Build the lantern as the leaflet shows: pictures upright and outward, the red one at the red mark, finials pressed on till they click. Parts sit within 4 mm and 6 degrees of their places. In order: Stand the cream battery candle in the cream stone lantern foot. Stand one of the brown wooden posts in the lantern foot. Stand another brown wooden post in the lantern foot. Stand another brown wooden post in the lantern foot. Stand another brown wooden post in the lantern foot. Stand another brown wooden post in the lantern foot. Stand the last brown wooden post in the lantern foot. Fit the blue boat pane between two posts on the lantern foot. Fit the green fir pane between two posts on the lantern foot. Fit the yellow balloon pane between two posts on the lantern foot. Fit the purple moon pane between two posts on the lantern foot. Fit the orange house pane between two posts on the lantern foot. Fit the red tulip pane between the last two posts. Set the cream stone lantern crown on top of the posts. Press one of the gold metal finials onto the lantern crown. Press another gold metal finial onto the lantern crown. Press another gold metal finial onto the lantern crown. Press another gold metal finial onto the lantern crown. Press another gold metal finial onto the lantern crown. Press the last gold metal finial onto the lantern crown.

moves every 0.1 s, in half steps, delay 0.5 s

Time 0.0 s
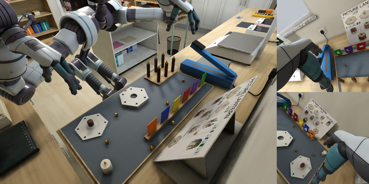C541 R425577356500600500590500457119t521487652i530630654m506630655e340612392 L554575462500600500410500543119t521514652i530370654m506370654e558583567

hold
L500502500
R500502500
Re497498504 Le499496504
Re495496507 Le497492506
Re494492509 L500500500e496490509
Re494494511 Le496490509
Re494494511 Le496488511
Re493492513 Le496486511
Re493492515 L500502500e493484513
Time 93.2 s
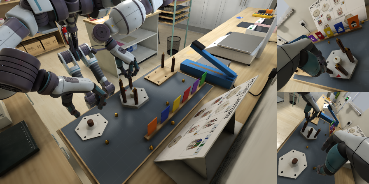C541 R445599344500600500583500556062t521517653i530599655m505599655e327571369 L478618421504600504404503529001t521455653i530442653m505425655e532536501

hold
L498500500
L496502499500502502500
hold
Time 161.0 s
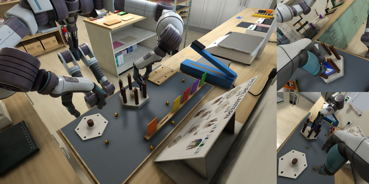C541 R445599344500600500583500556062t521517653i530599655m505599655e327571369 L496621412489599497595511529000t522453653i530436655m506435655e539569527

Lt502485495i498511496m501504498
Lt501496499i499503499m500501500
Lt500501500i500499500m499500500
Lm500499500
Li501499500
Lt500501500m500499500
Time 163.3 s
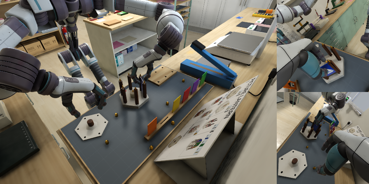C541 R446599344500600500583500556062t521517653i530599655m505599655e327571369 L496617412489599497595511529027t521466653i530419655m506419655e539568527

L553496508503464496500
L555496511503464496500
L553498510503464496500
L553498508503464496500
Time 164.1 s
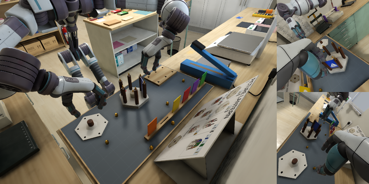C541 R445599344500600500583500556062t521517653i530599655m505599655e327570369 L511605414493600497580507560027t521466653i530419655m506419655e543559539

L553498508503464496500e504484533
L551500508503462496500e504484531
L553498508503462496500e502482529
L553498508503464496500e503482525
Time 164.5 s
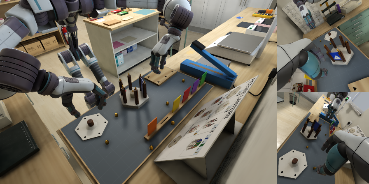C541 R446599344500600500583500556062t521517653i530599655m505599655e327570369 L522605415496600498562504578027t521466653i530419655m506419655e545555546

L553498508501464496500e501484525
L553504508500464498500e501488525
L558500507498464498500
L557508509498462498500
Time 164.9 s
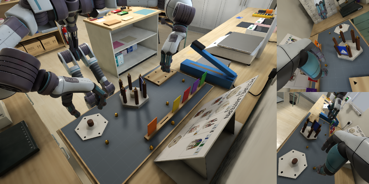C541 R445599344500600500583500556062t521517653i530599655m505599655e327571369 L533605417498600499540501592027t521466653i530419655m506419655e545552552

L558510507496462497500
L556508507496464497500
L556508507496464497500
L558506507496462497500
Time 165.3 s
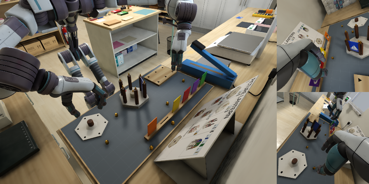C541 R446599344500600500583500556062t521517653i530599655m505599655e327570369 L542604418499600500519500598027t521466653i530419655m506419655e546550556

L558506507496462497500e500492510
L556506507496464497500e500492508
L554506506496464497500e499496504
L553508508496462497500e500502502
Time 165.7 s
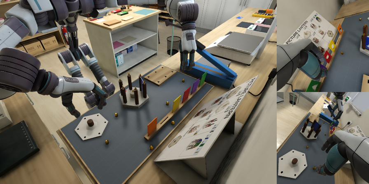C541 R445599344500600500583500556062t521517653i530599655m505599655e327571369 L555606419500600498490502599027t521466653i530419655m506419655e546549560

L553506508496462497500
L555510509498464498500
L556506507498464498500
L554510506496464499500
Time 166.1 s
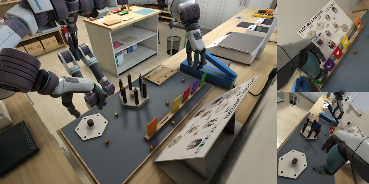C541 R445599344500600500583500556062t521517653i530599655m505599655e327571369 L567608421502600496465504593027t521466653i530419655m506419655e546548562

L544526506498470498500
L530544504498480498500e500514490
L514562501500490498500e500518490
L506570499e498524491
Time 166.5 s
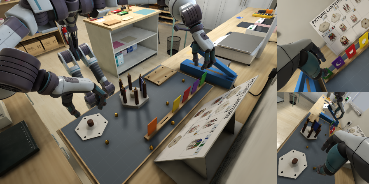C541 R445599344500600500583500556062t521517653i530599655m505599655e327570369 L578609422504600495442506581027t521466653i530419655m506419655e546549561

L500560498
L498538500
L498520502
hold
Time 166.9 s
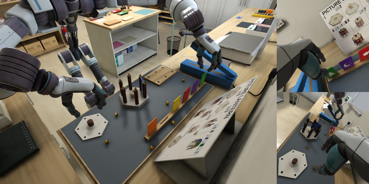C541 R445599344500600500583500556062t521517653i530599655m505599655e328571369 L585617423505600494430508571027t521466653i530419655m506419655e546552559

hold
L500500500
hold
Lt500497500i500503500m500504500
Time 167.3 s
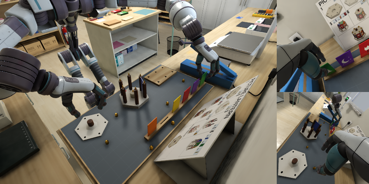C541 R445599344500600500583500556062t521517653i530599655m505599655e327570369 L585626423505600494430508571027t521466653i530419655m506419655e545556558

Lt500495500i500505500m500505500
L500500502i500505500m500505500
Lt500496500i500505500m500506500
Lt500496500i500505500m500505500
Lt500496500i500505500m500506500
Lt500496500i500505500m500506500
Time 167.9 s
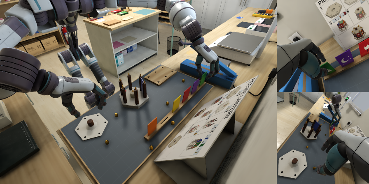C541 R445599344500600500583500556062t521517653i530599655m505599655e327570369 L585626423505600494430508571021t522463653i530422655m506422655e545556558

Lt500496500i500505500m500506500
Lt500496500i500506500m500505500
Lt499496500i500505500
Lt500497499i500502499m500502499
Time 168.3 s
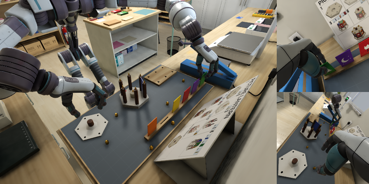C541 R445599344500600500583500556062t521517653i530599655m505599655e327570369 L585626423505600494430508571011t522459653i530427655m506428655e545556559

Lt501490496i499506497m501504497
L500502500t502482493i499511495m501507496
Lt502480493i499512495
Li500512495m500507497
